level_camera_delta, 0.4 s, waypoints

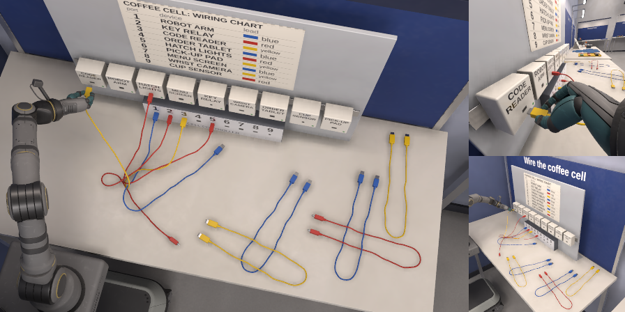R -438 1564 815, 15 64 75, 98 0 -20, 5, tips 13 26 104, 13 50 105, 6 38 52. Base. Camera 1755, 0 93 37, 100 0 0

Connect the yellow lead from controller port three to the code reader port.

R503499509495505497495t501514495i502485495m500500500 B500500500
